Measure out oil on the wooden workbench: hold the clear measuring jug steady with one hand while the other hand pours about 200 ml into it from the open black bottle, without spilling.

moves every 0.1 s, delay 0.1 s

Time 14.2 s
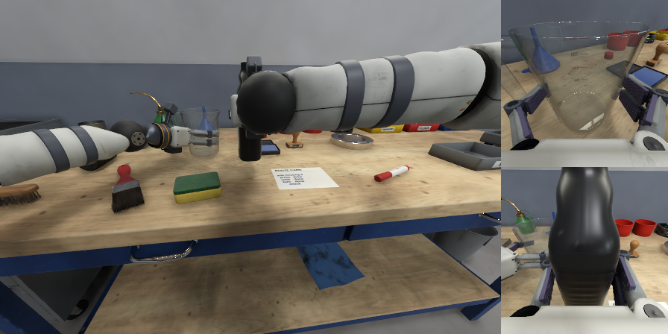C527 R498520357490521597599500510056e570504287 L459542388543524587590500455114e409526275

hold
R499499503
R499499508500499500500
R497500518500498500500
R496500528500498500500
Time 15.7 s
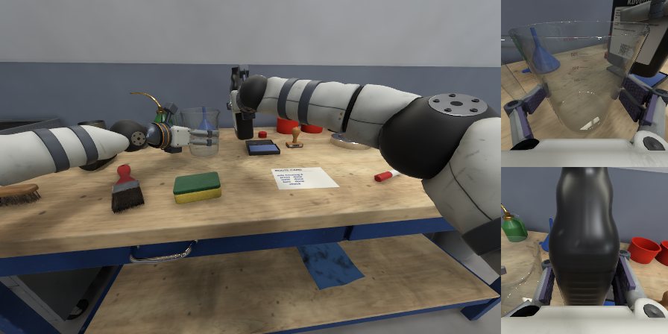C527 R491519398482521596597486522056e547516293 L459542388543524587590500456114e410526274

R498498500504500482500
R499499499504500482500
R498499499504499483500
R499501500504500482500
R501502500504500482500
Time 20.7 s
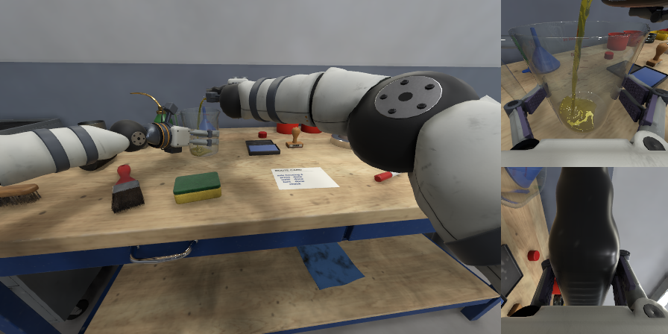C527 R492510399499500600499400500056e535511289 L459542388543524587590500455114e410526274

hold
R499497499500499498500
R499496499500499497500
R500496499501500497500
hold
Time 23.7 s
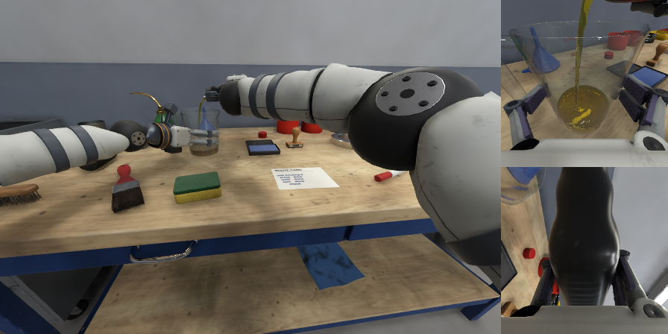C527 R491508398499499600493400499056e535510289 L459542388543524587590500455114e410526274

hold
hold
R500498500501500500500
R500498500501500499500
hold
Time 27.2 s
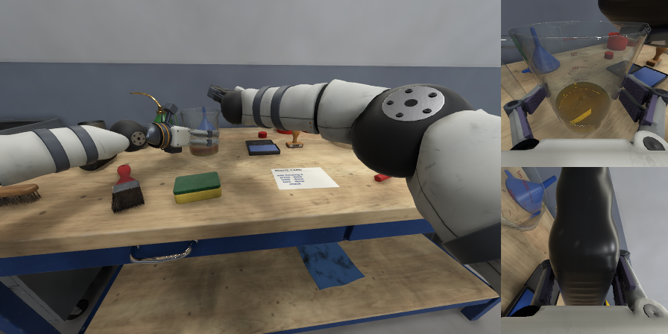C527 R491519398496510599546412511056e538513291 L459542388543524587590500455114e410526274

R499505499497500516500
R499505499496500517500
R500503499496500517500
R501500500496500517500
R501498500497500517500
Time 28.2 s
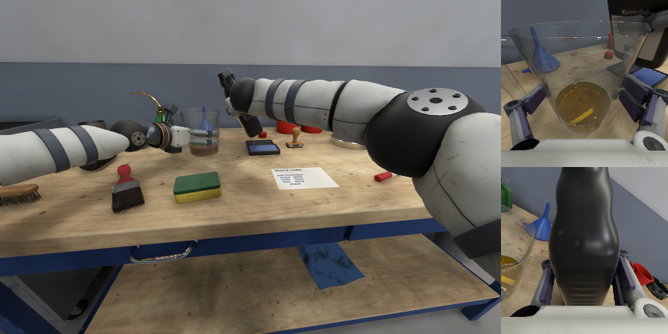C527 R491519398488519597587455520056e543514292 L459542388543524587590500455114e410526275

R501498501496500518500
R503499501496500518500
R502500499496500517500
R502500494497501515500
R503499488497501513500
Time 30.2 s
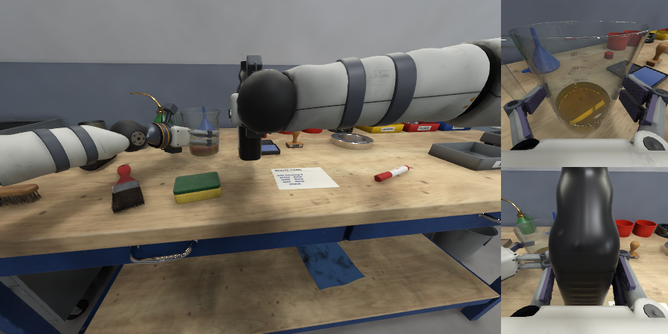C527 R498519357490521597599500511056e570503286 L459542388543524587590501455114e410526274

R500509500
R500517500
R500522500
R500523500
R501520500
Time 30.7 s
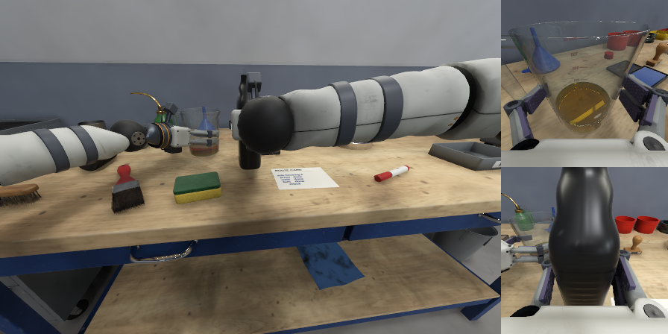C527 R498527357490521597599500511056e570506288 L459542388543524587590500455114e410526274

R501513500
R500509500500500500540 L500501500500500500514
R500504500
hold
hold
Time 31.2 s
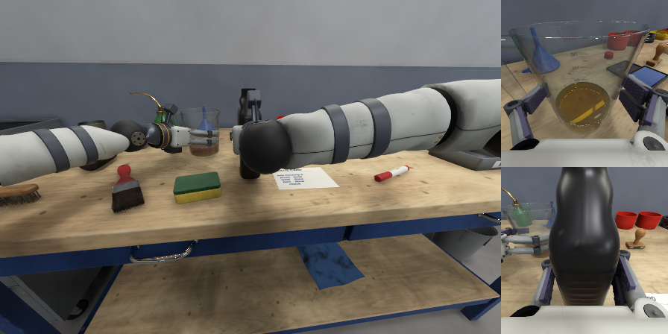C527 R498532357489520597599500511060e570509290 L459542388543524587590501455114e410526275

hold
hold
R500500499 L500499499
R500499496 L498499497
R500498491 L496499494
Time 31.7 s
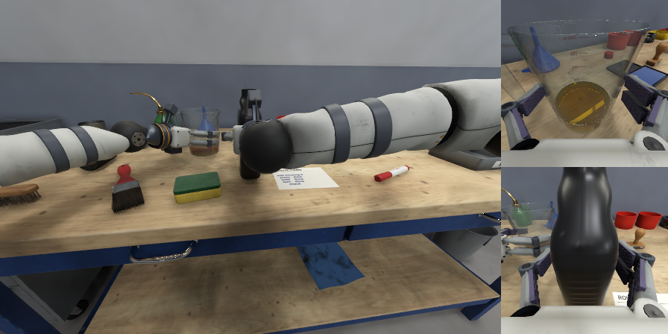C527 R499532356489521597599500511096e570509289 L458542387543524587590501455120e409526274

R501497484 L494499489
R502496478 L493497484e493474486
R502495472 L491496477e497457481
R503494468 L488494472e501450476
R503493466 L484492469e498457473
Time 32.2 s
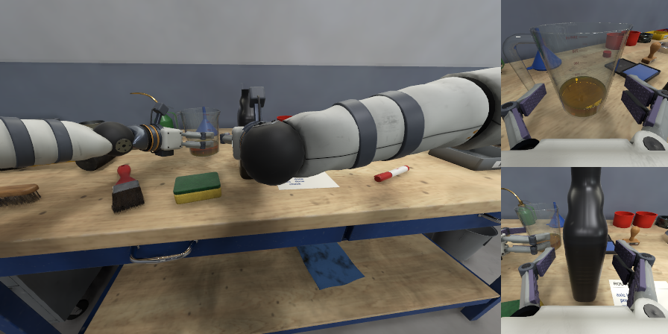C527 R500530344489520597599500511096e572505287 L454540378543523587590501455120e407510266

R503492467 L483491468e492469472
R503493470 L485492470e489479473
R503496474 L489494474499500500500e489486477
R503497481 L493496482
R501497488 L495497489
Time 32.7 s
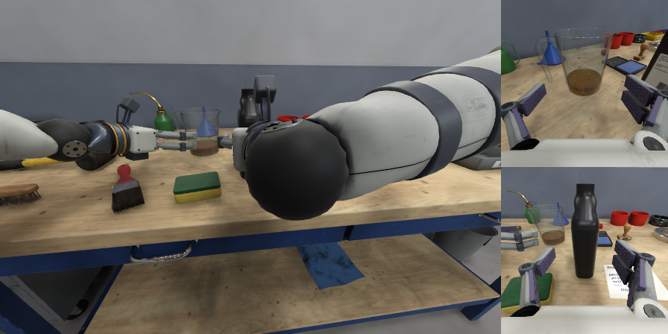C528 R503527331489520597599500511096e575500285 L449536366543524587590500456120e405499255

R500499495 L498499495
L500500498
hold
hold
hold
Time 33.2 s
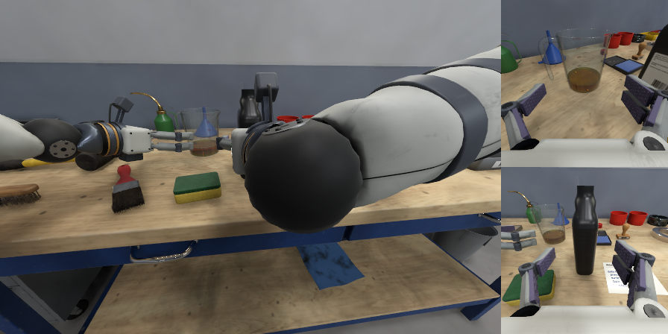C527 R501527329489521597599500511096e572500284 L446536363543524587590500456120e402499253

hold
hold
hold
hold
hold
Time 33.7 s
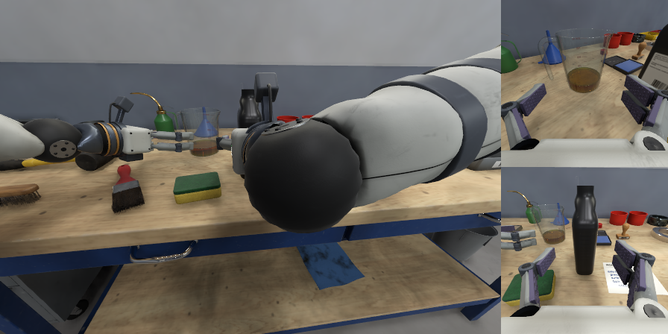C527 R501527329490521597599500511096e572500284 L446536363543524587590500456120e402499253

hold
hold
hold
hold
hold
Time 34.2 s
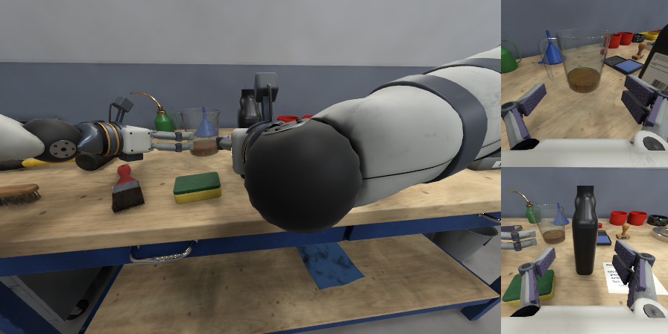C527 R501527329490521597599500511096e572500284 L446536363543524587590500456120e402499253

hold
hold
hold
hold
hold
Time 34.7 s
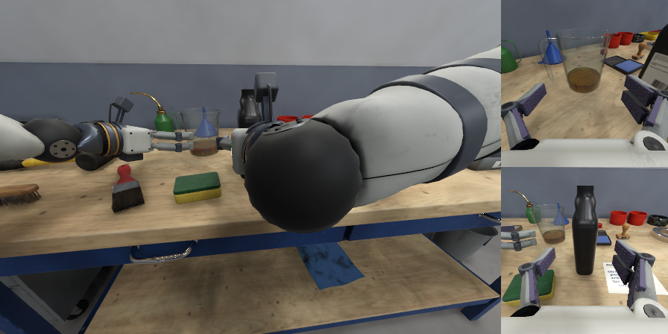C527 R501527329490521597599500511096e572500284 L446536363543524587590500456120e402499253

done
